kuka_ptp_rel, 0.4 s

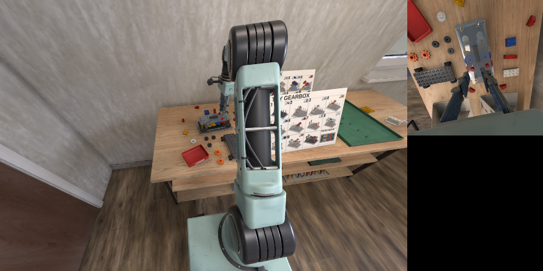R joints 0 36 -11 78 7 67 70, 596 -71 132, 0 0 -100, 99 14 0, 33. Torso joints 230. Base. Head -8 48. Camera -2 124 604, 66 -9 -74, -14 -99 0

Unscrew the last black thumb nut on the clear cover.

PTP_REL {A1 -0.92, A2 2.64, A3 -3.42, A4 -3.97, A5 2.64, A6 1.93, A7 13.95}
